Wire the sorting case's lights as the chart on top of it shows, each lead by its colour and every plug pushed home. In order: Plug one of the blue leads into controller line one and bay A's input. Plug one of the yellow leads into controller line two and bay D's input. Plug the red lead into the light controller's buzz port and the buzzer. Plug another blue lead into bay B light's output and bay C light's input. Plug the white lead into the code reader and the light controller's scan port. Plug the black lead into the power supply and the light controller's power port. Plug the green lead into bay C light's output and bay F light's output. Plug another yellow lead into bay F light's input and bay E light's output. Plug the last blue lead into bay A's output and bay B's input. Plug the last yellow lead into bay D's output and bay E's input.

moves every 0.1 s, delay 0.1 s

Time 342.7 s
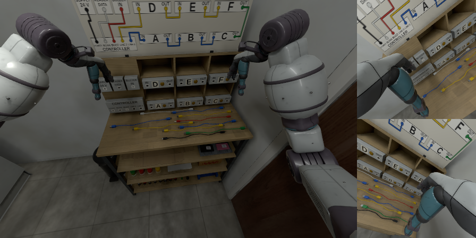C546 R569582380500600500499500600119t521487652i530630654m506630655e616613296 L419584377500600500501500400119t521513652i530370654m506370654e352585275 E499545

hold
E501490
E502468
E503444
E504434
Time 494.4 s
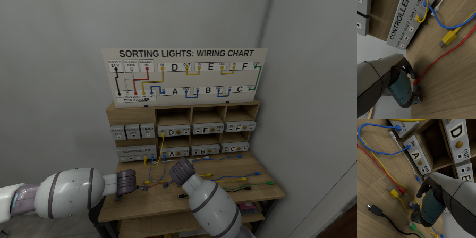C530 R525666369547588506489500599011t524536633i526581635m509554593e580659268 L420678356455588485530500405011t524464633i526420635m509446593e358591284 E500529

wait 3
L500502500
Li500499501
hold
hold
Lt500497500i500502501
Lt499496500i500504501
Lt500496500
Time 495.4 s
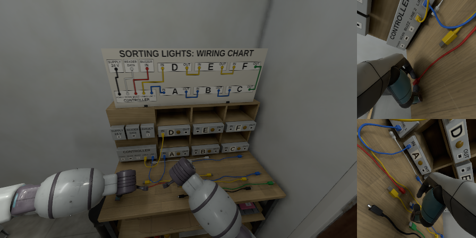C530 R525666369547588506489500599011t524536633i526581635m509554593e581659268 L420678356455588486530500405011t524464633i526420635m509446593e358592284 E500529

Lt500497500i501505500
Lt500498500i500505500
Lt500498500i501505500
Lt500497500i501504501
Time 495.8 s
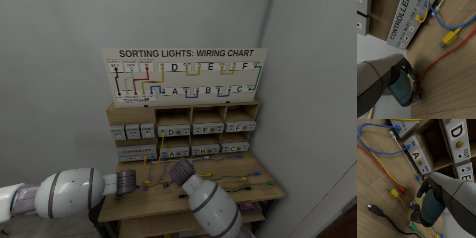C530 R525666369547588506489500599011t524536633i526581635m509554593e581659268 L420678356455588486531500405003t524459633i527425635m509446593e358591284 E500529

Lt500497500i500504501
Lt500496500i500504501
Lt500500499i500501499m500500499
L500503499t501498498i501502498m500500496
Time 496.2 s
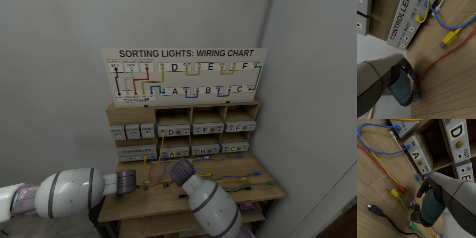C530 R525666369547588506489500599011t524536633i526581635m509554593e580659268 L420678357455588486531500405000t524457634i527428636m509446593e358591284 E500529

hold
Lt500497499i500503500m500500496
Lt500497499i500503500m500500496
Lm500500496
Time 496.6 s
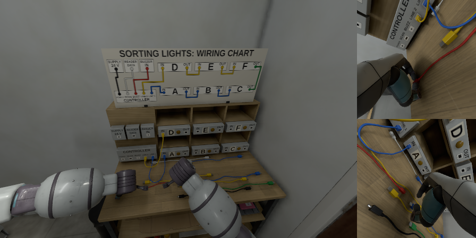C530 R525666369547588506489500599011t524536633i526581635m509554593e581659268 L420678356455588486530500405000t524457633i527428634m509446588e358591284 E500529

Lm500500496
Lm500500496
hold
L500500499m500499497
